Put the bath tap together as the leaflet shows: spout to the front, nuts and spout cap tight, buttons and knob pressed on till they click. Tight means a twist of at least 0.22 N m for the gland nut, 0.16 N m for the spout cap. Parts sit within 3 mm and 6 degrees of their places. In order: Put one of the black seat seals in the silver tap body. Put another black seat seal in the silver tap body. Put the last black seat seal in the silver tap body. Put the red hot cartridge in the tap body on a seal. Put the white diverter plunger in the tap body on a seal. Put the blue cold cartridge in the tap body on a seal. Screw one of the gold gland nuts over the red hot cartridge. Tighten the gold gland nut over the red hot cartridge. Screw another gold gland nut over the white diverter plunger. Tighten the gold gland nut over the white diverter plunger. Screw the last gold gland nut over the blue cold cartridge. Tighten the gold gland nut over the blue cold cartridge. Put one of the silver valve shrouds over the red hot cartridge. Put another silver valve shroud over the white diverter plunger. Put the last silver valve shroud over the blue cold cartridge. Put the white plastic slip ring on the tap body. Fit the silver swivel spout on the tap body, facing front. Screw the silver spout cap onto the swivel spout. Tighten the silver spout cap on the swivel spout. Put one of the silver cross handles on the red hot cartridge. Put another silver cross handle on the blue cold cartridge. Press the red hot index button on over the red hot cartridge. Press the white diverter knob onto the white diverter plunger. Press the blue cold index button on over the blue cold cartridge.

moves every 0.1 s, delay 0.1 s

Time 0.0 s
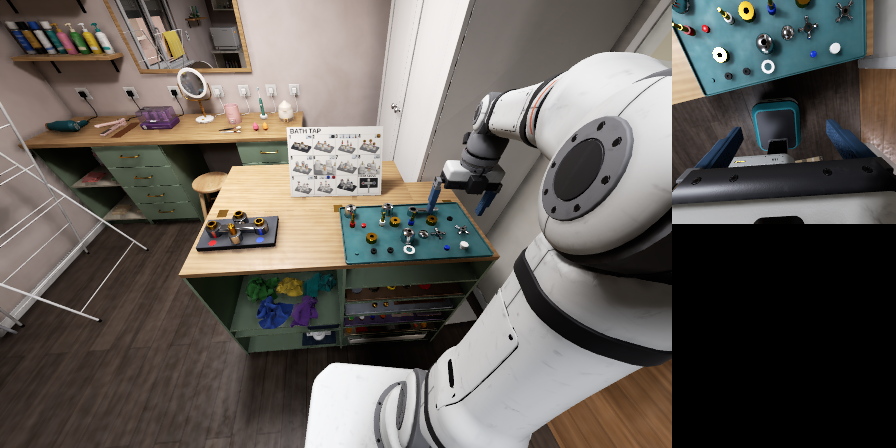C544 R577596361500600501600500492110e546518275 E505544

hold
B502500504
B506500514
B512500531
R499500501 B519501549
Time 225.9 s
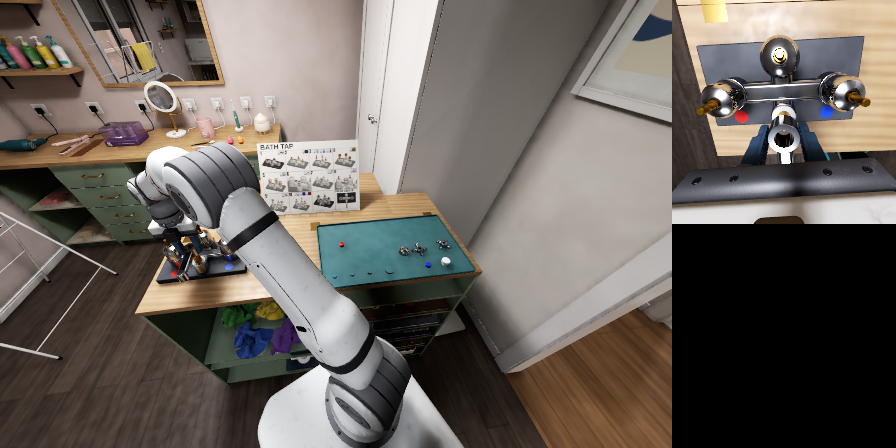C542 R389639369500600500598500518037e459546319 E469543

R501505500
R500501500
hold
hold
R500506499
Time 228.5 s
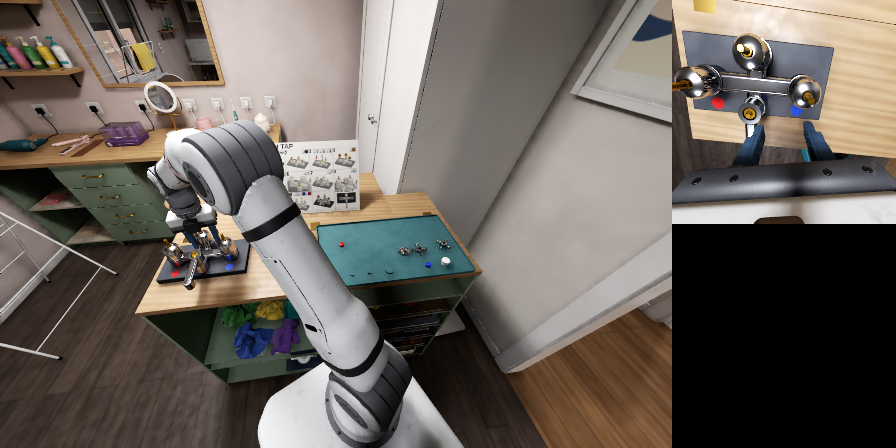C542 R409632371499600500592501539050e475534316 E469543

R554507506500483499500
R554506506500483499500
R554507506500483500500
R554507506500483500500
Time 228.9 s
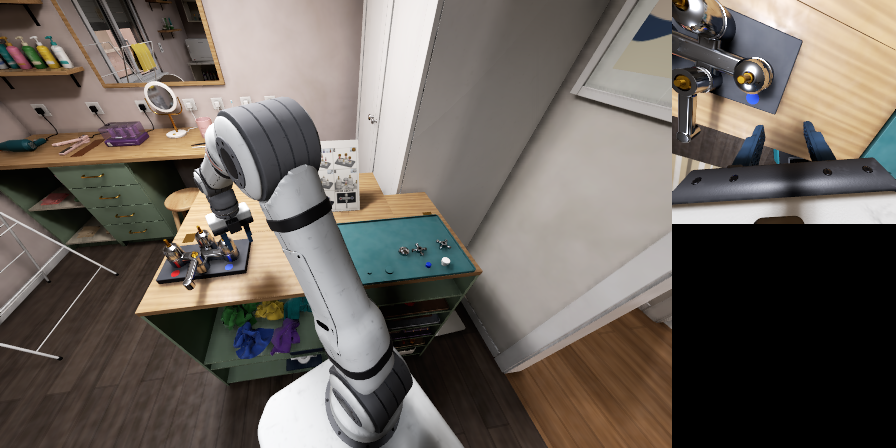C542 R432635374499600500579500561050e487528314 E469543

R554507506500483499500
R554507506500483499500
R554507506500483500500
R554507507500483500500
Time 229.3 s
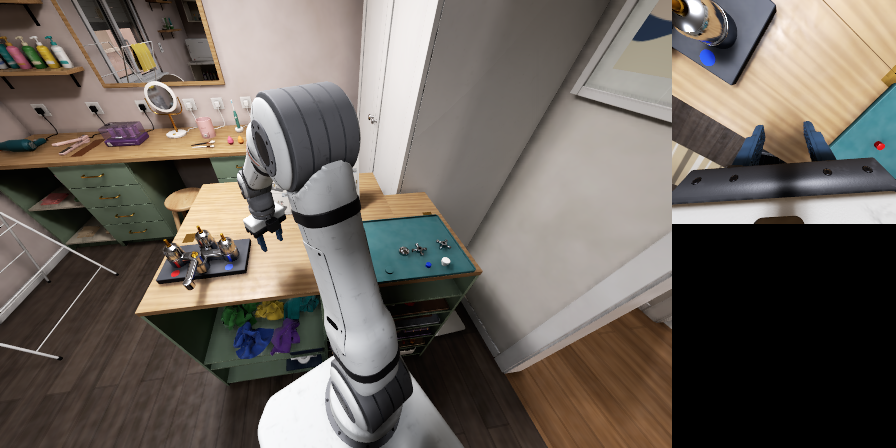C542 R456638377499600500561500580050e497525312 E469543

R553507507500483499500
R553507506500483499500
R553507506500483500500
R554507507500483500500
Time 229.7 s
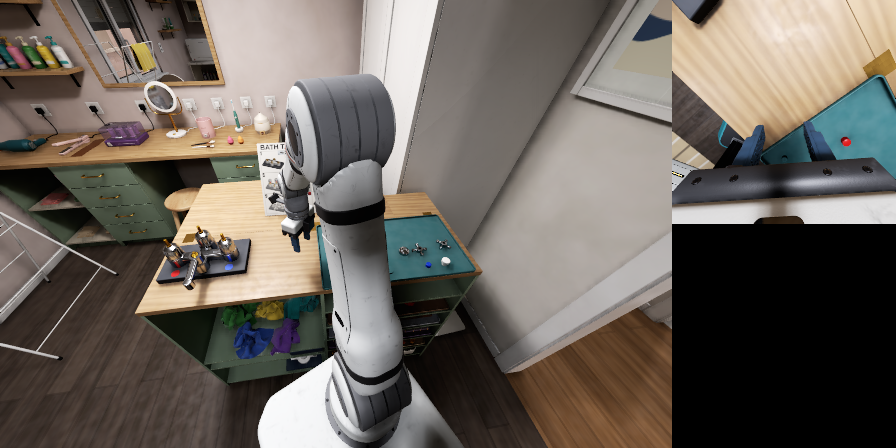C542 R480642380499600500538500592050e505524312 E469543

R554507507500483499500
R554507507500483499500
R554507506500483499500
R554507507500483500500
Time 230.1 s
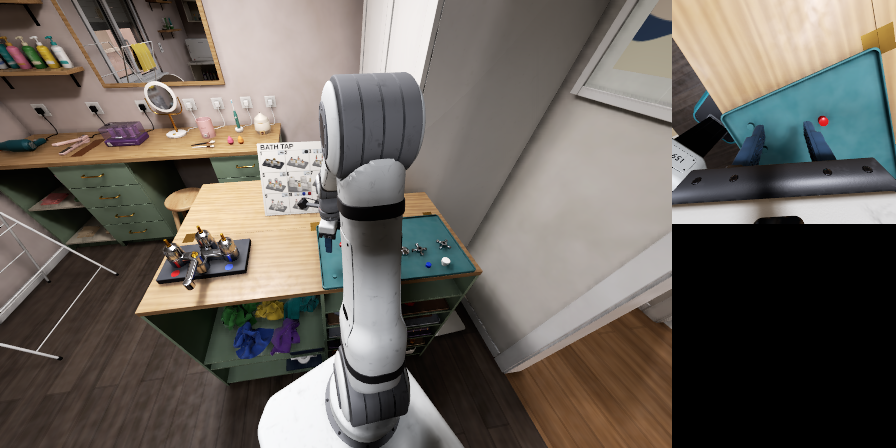C542 R503645383499600500513500599050e513524314 E469543

R553507507500483500500
R554507508500483499500
R554507508501483499500
R554508507500483500500
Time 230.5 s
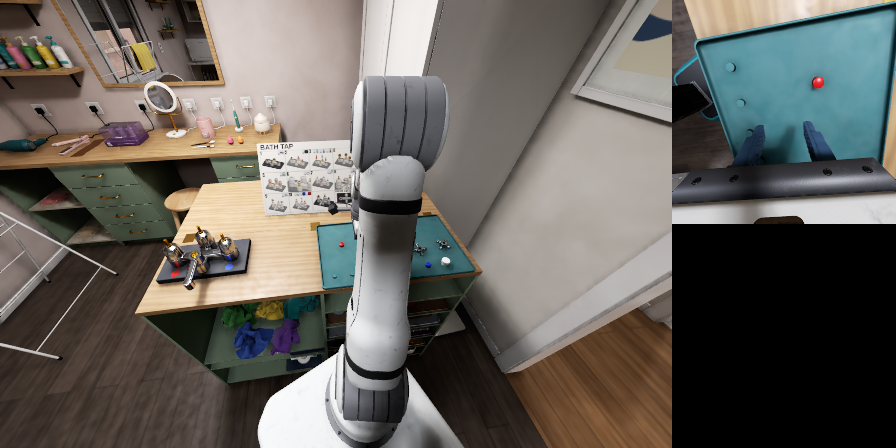C542 R524647385499600500491500600050e519525318 E469543

R554507507500483500500
R553507508500484499500
R549507508500485499500
R545507507500486499500
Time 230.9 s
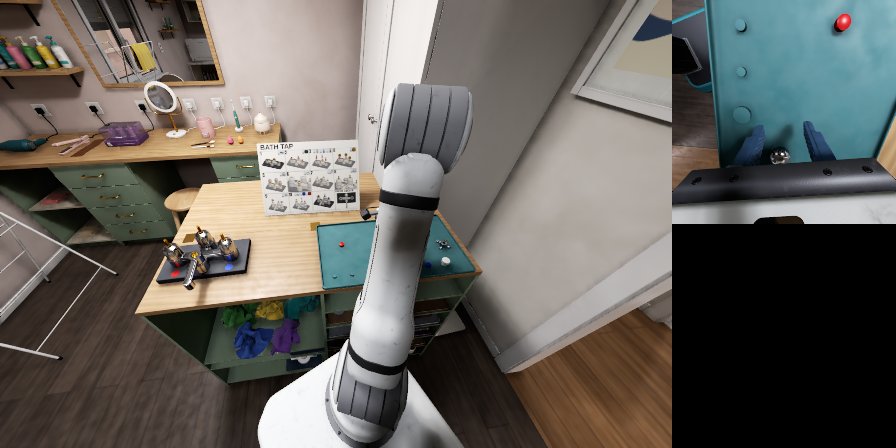C542 R550651388499600500464500593050e531529324 E469543

R536507505501488500500
R526507504501491500500
R515508502
R506508501500499499500
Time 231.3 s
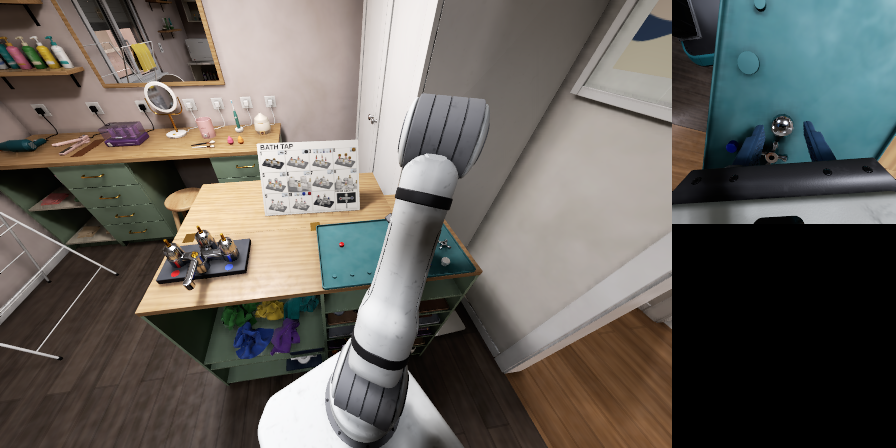C542 R564654390499600500449499586050e538533328 E469543

R501505501
hold
R499500500
hold
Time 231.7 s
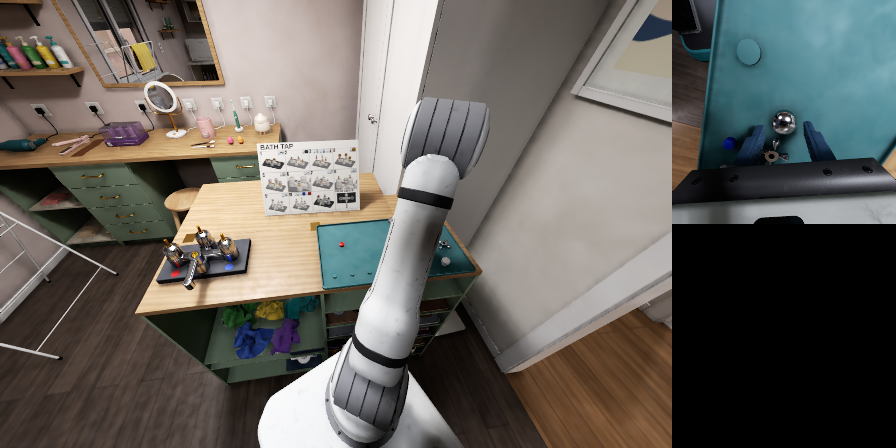C542 R565656390500600500449500586050e538533328 E469543

R500501500
R500508500
R500515500500501500500
R500516500
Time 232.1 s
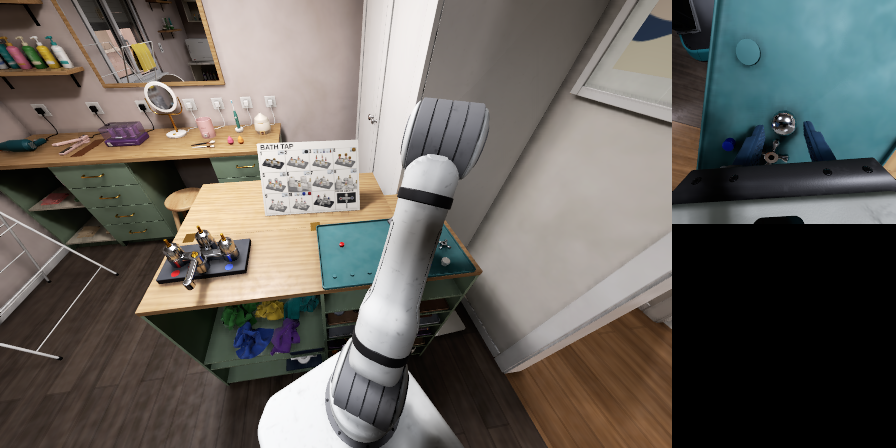C542 R565659390500600500449500586050e539535330 E469543

R500513499
R500507499
hold
hold
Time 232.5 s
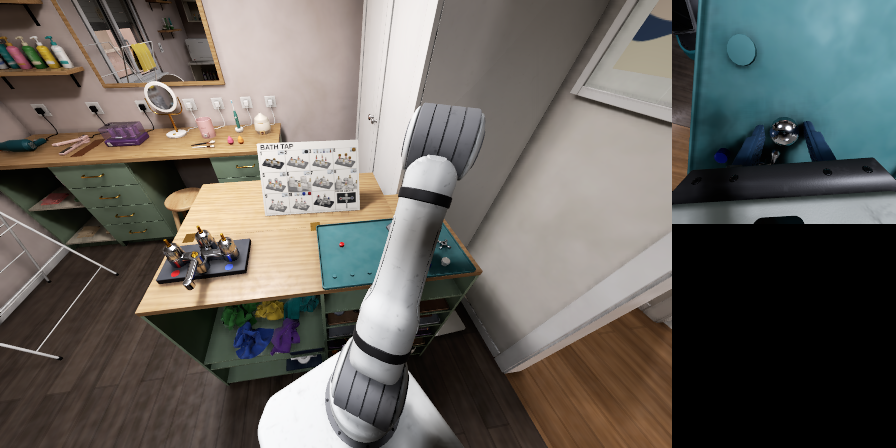C542 R565663390500600500450500587050e540536332 E469543

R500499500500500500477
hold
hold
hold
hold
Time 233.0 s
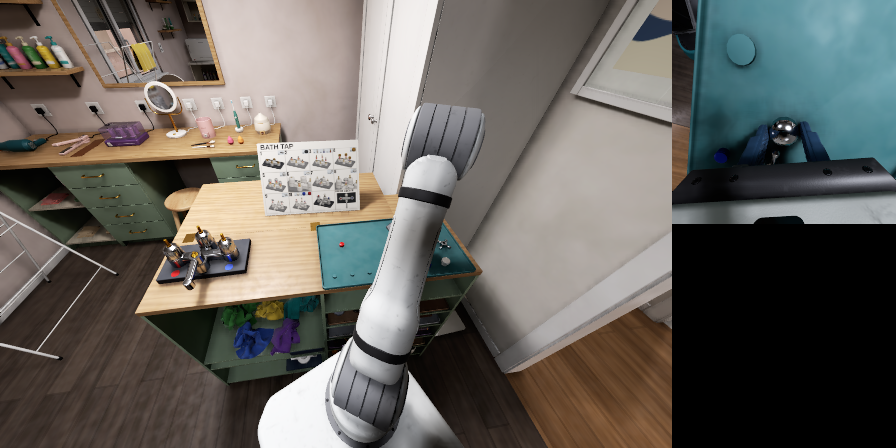C542 R565663390500600500450500587037e540536332 E469543

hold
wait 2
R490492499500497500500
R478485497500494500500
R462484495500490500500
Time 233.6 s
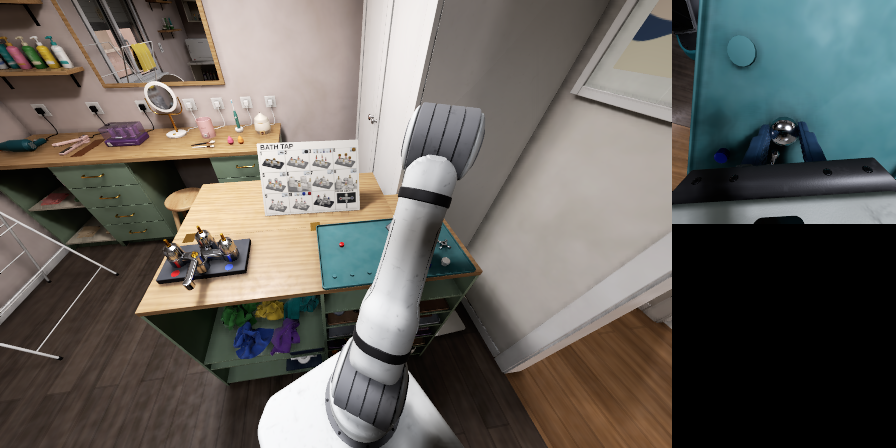C542 R562661390500600500447500585036e536534330 E469543

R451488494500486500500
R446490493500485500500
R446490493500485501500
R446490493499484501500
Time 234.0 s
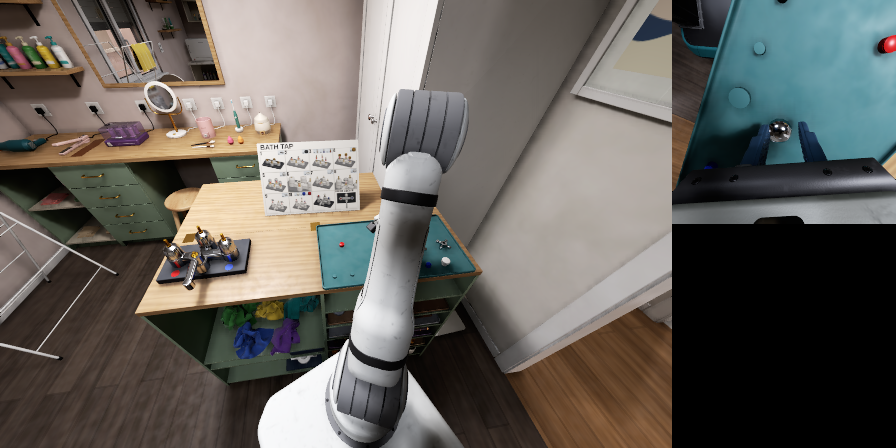C542 R541656387501600500432500573035e525529324 E469543

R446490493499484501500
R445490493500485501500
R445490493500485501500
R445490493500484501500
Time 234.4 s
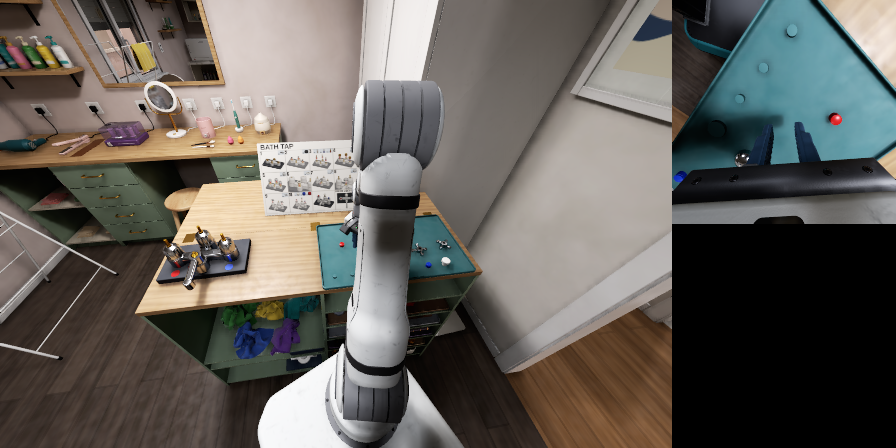C542 R517651384500600500416500555027e515526319 E469543

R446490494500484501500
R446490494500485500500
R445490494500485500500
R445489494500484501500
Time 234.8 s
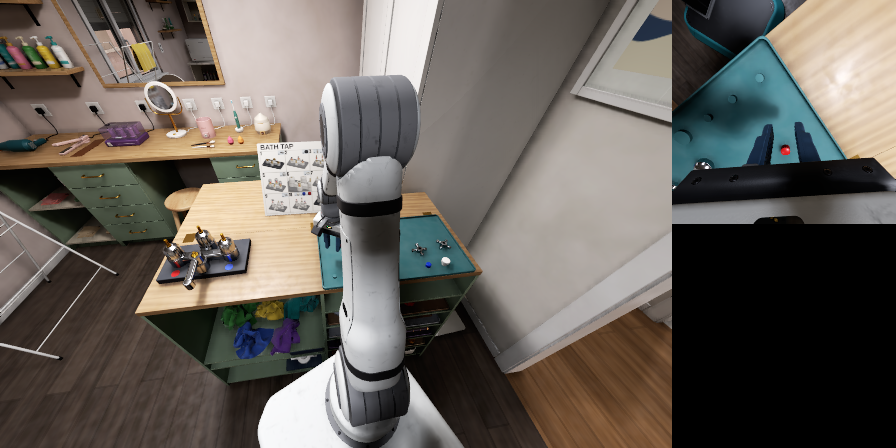C542 R493647381501600500406501534027e507525315 E469543

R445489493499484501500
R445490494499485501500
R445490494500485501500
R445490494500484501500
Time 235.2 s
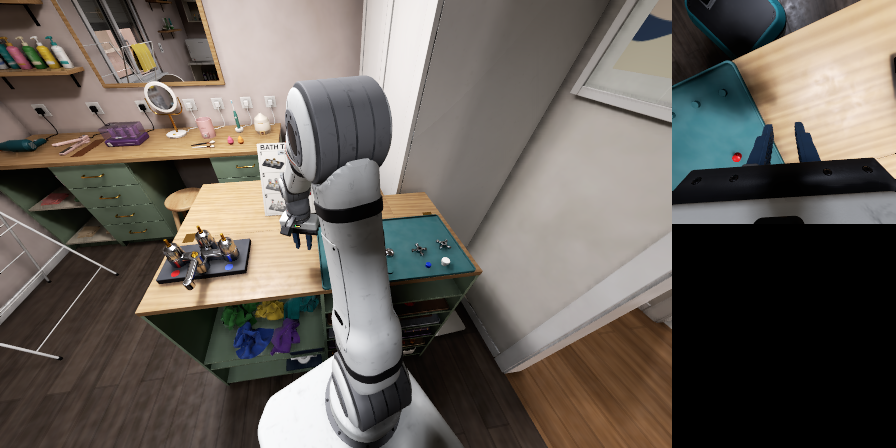C542 R472643379501600500401501514027e501525314 E469543

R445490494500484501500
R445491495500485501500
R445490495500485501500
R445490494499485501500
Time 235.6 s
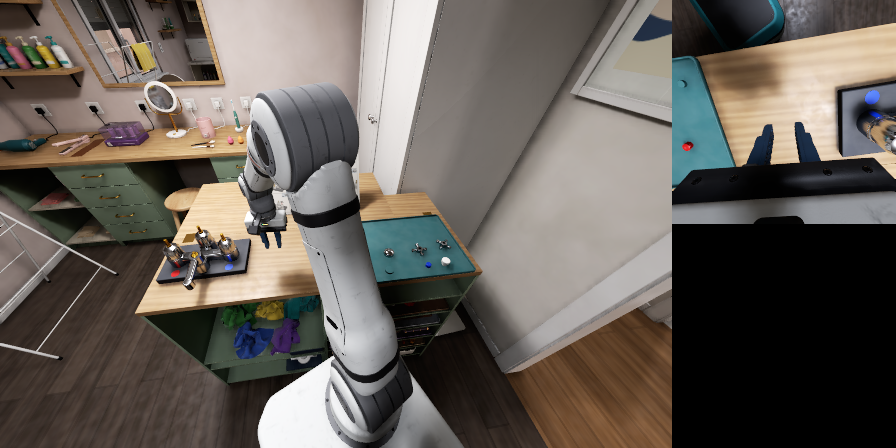C542 R445638376500600500401500487027e489528314 E469543

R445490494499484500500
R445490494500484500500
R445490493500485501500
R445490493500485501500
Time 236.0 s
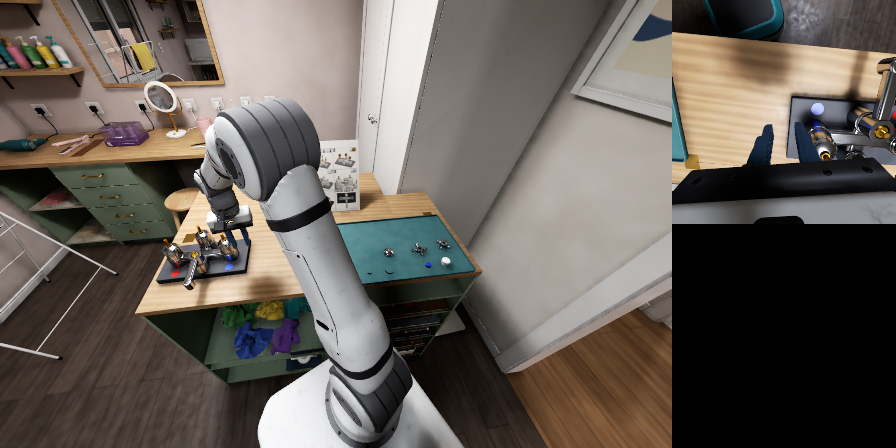C542 R421634373501600500407501464027e478532315 E469543

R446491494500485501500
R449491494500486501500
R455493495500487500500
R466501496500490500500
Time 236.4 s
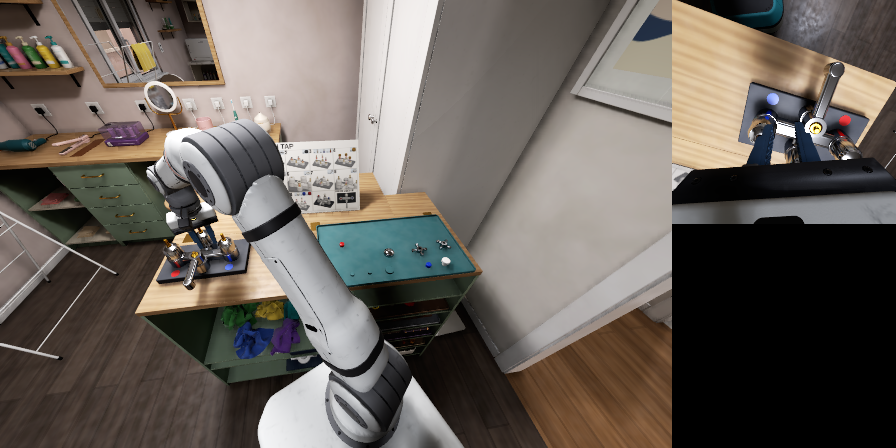C542 R401630370500600500415500447027e469538316 E469543

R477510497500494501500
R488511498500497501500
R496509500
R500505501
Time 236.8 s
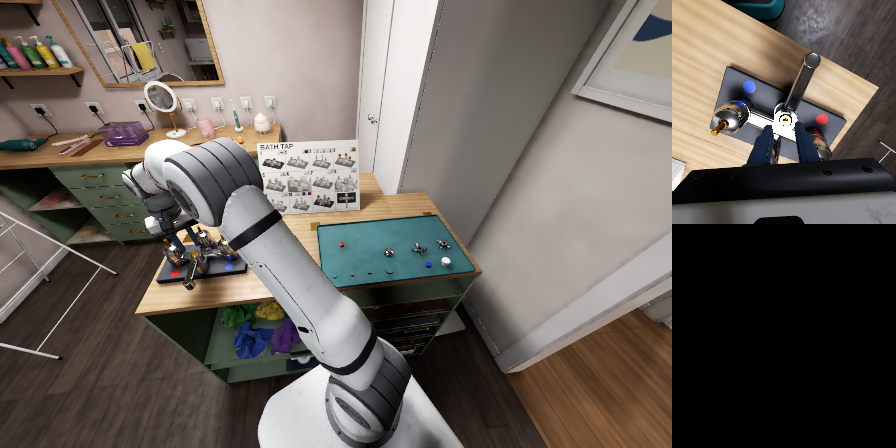C542 R389633369500600500422500438027e461544318 E469543

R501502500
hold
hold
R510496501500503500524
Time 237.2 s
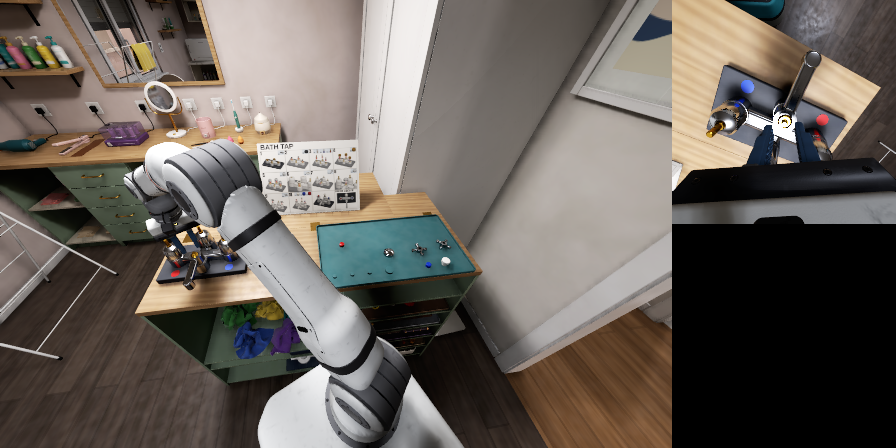C542 R389634369500600500422500438027e461544318 E469543

R522492503500506500500
R538496505500510500500
R548503506500514500500
R553507506500515500500
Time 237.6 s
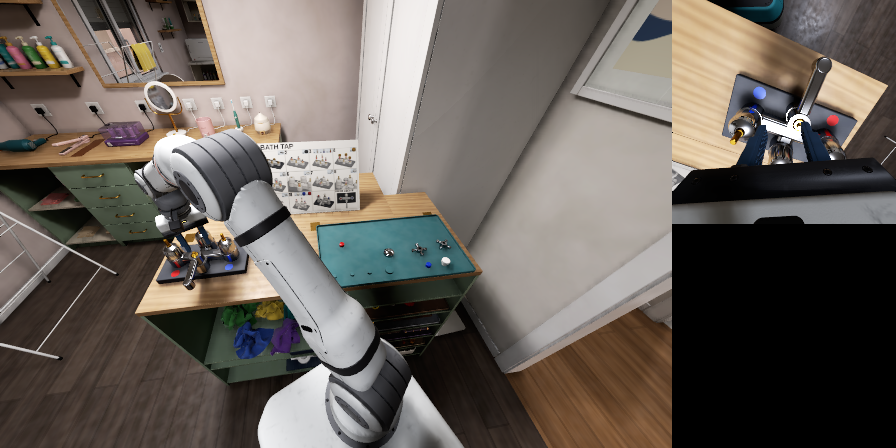C542 R401633371500600500415500447051e470537317 E469543

R555507506500515500500
R555507506500515499500
R554506506500516499500
R553507506500516500500
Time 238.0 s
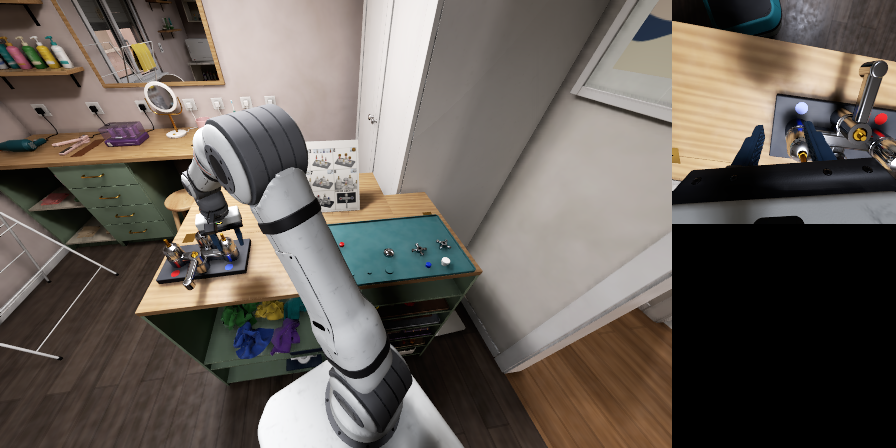C542 R422636373500600500406500466051e480532315 E469543

R553507506500515500500
R554507506500515499500
R554507506500515499500
R553507506500515499500
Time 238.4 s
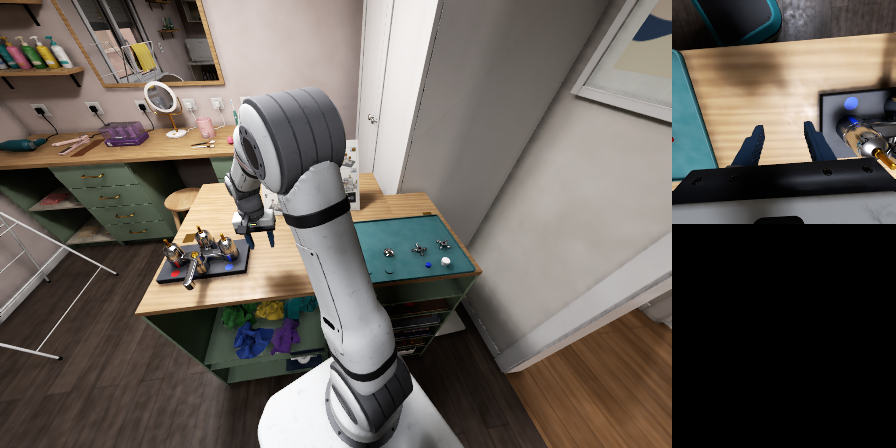C542 R448639376500600500400500492051e493526314 E469543

R553506507500516499500
R553507507500516500500
R554507506500515500500
R554507507500515499500
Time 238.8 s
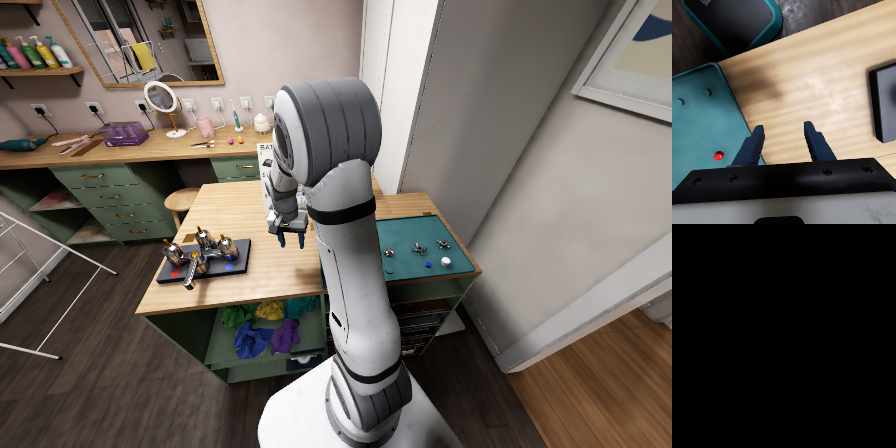C542 R472643379499600500401499515051e502524313 E469543

R553507507500515499500
R553507507500515499500
R553507507500515499500
R553507507500515499500
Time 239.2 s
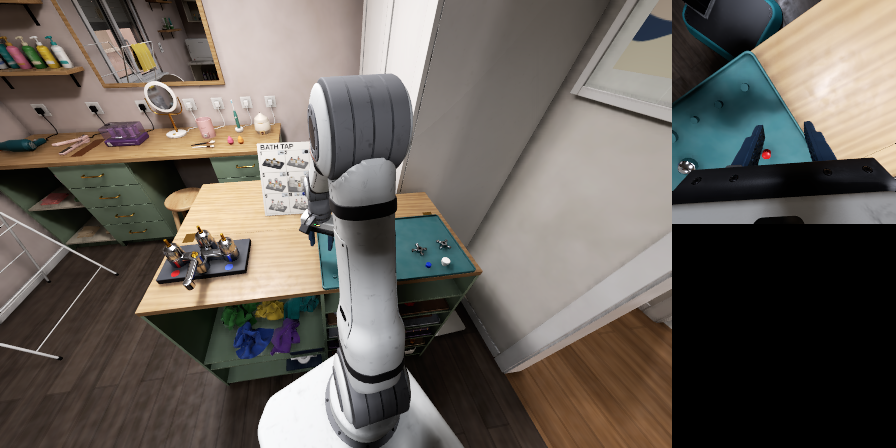C542 R495646382499600500407499538051e510524315 E469543

R553507507500515499500
R554507507500515499500
R554507507500515499500
R553507507500515499500
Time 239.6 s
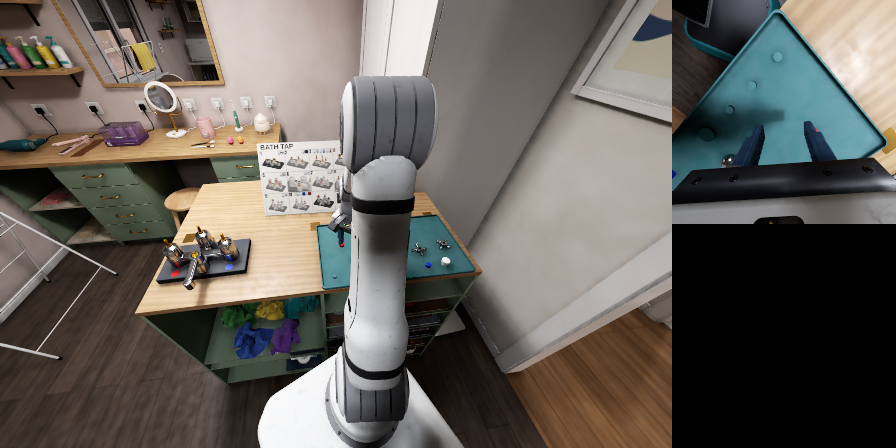C542 R519649384499600500419500558051e518526319 E469543

R552507508501515499500
R549507508501514499500
R544506507500513499500
R535506505500510499500
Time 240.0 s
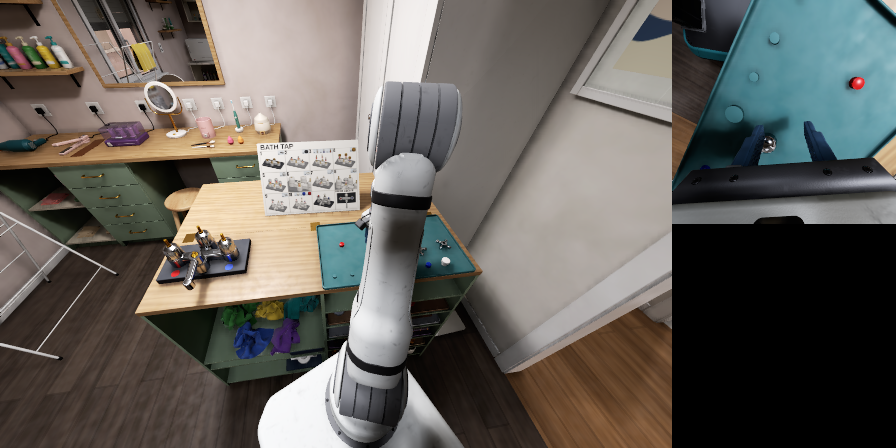C542 R541652387499600500433499574051e527528323 E469543

R526507504500507499500
R515508502500504500500
R506509501500502500500
hold
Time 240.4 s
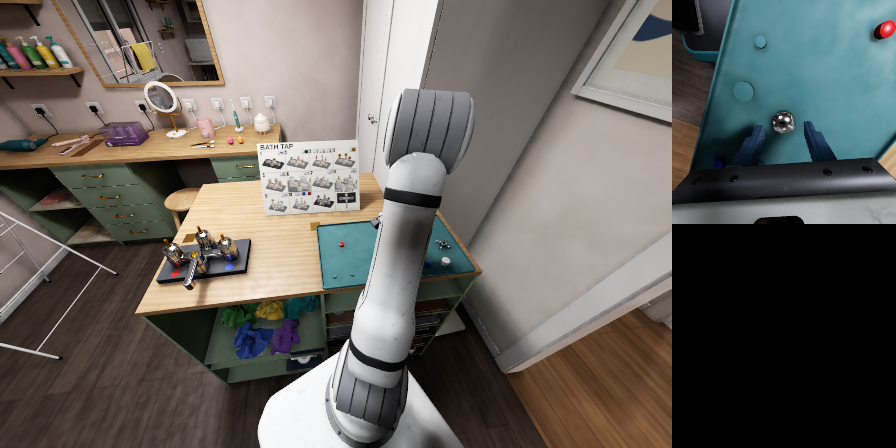C542 R550655388499600500441499580051e531531326 E469543

hold
hold
hold
R500508500500501500500
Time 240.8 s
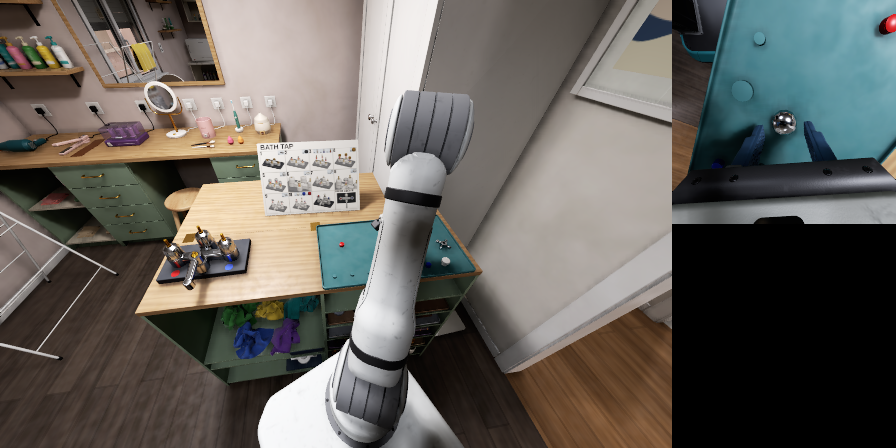C542 R551656388500600500441500581051e531531327 E469543

R500516500500502500500
R500517500
R500513500
hold
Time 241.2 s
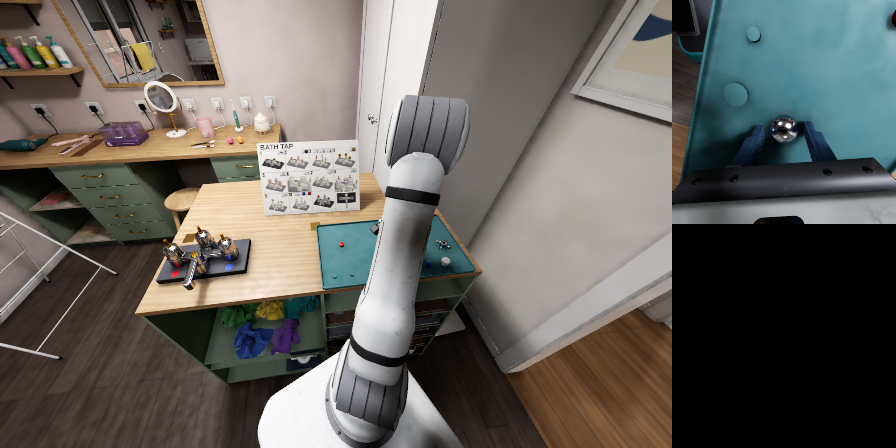C542 R551663388500600500442500582051e533533331 E469543

R500502500
hold
R500500500500501500476
hold
R500500500500500500500
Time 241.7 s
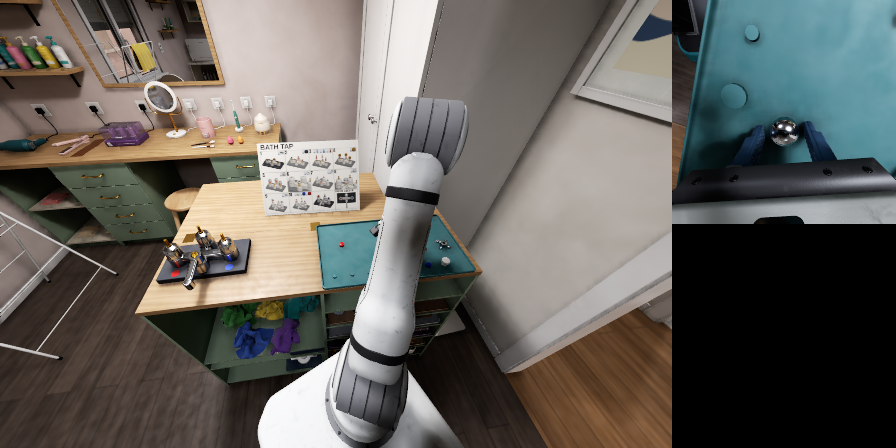C542 R551663388500600500443500582045e533534331 E469543

hold
hold
hold
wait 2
R490492499500497500500
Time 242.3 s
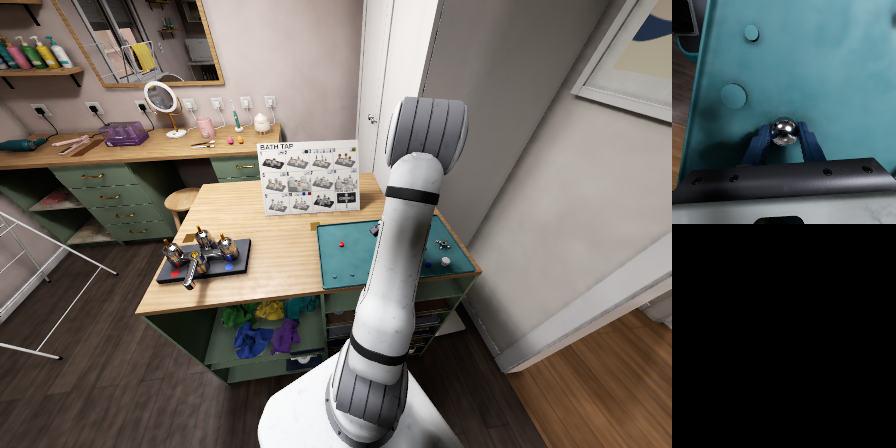C542 R551663388500600500443500582036e533534331 E469543

R478485497500494500500
R463484495500489500500
R452487493500486500500
R447488493500484500500
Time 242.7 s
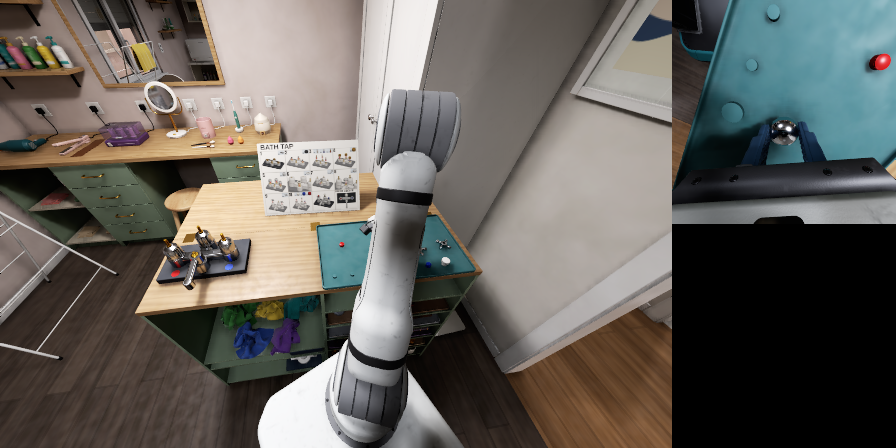C542 R536657387500600500431500573036e524529325 E469543

R446489493500484501500
R447489493500484501500
R446489494500484501500
R446489494500484500500
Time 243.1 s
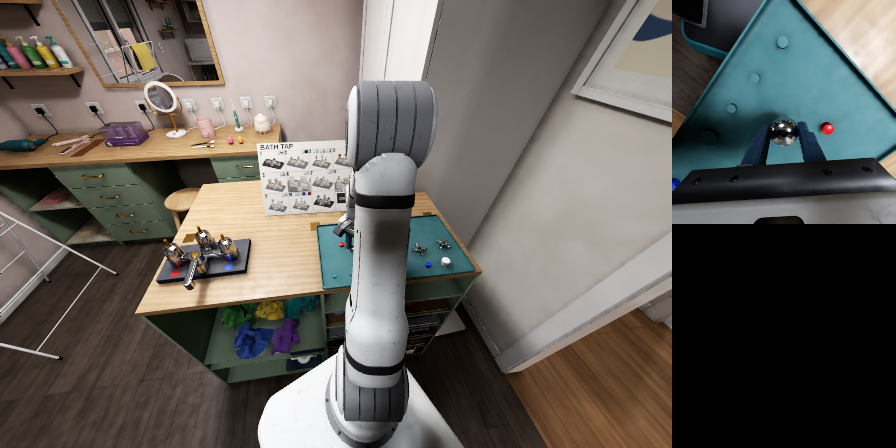C542 R515653384500600500417500556036e517527321 E469543

R446489493499484500500
R446489493499485501500
R446489494500485501500
R446489494500484501500
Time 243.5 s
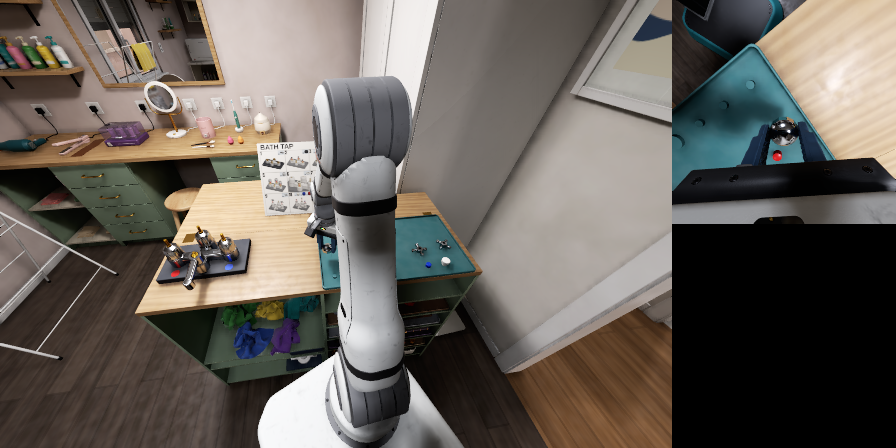C542 R489648381501600500406501533036e506525316 E469543

R446489494500484501500
R446489494500484501500
R446489494500484501500
R445489494500484501500
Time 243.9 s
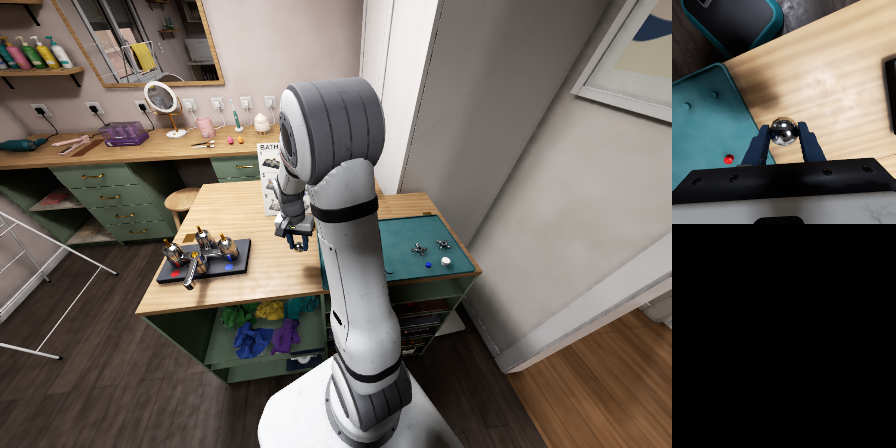C542 R465643378500600500400500509036e498525314 E469543

R445489494499484500500
R445489494499484500500
R445490494500484501500
R446489494500484501500
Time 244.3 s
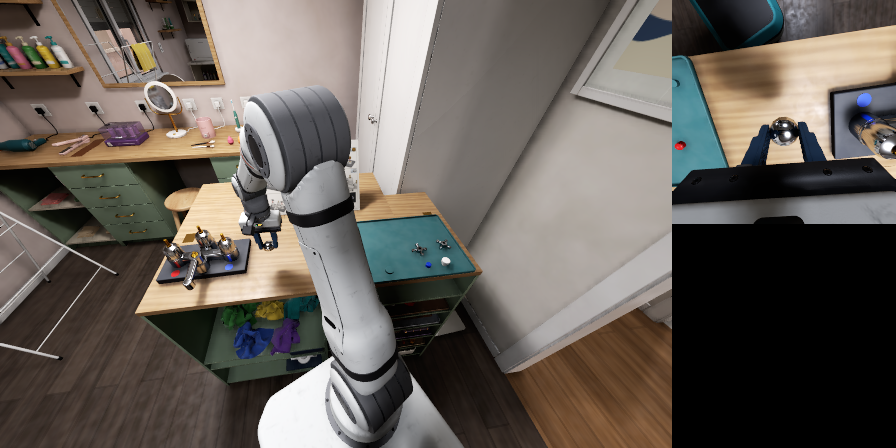C542 R441638375500600500401501485036e489528314 E469543

R446489494500484501500
R445489494500484501500
R446490494500485500500
R446490494500485500500
